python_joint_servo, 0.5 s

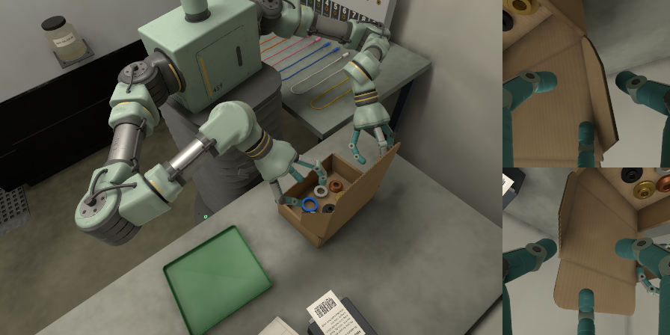R joints 90 45 -77 132 -140 94 139, 487 -108 271, 51 32 -80, -26 94 21, 65, tips 0 -41 147, 35 20 147, -36 21 147. L joints 58 47 -59 126 -159 88 125, 535 144 176, 61 -34 -72, 25 94 -23, 65, tips 0 41 146, 35 -20 146, -36 -21 147. Torso joints 359. Base. Camera 719 -405 869, -49 34 -80, 68 72 -12
right.servo_j([1.567, 0.786, -1.341, 2.298, -2.447, 1.633, 2.420])
right.gripper.move(0.065)
right.move_thumb(0.000, -0.041, 0.147)
right.move_index(0.035, 0.020, 0.147)
right.move_middle(-0.036, 0.021, 0.147)
left.servo_j([1.005, 0.824, -1.029, 2.207, -2.775, 1.532, 2.189])
left.gripper.move(0.065)
left.move_thumb(0.000, 0.041, 0.146)
left.move_index(0.035, -0.020, 0.146)
left.move_middle(-0.036, -0.021, 0.147)
torso.move(0.359)
base.move(0.000, 0.000, 0.000)

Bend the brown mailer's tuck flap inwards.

right.servo_j([1.644, 0.739, -1.279, 2.071, -2.107, 1.500, 1.927])
right.move_thumb(0.000, -0.040, 0.147)
right.move_middle(-0.035, 0.020, 0.147)
left.servo_j([1.003, 0.824, -1.029, 2.206, -2.776, 1.530, 2.189])
left.move_thumb(0.000, 0.040, 0.146)
left.move_index(0.035, -0.021, 0.147)
torso.move(0.360)
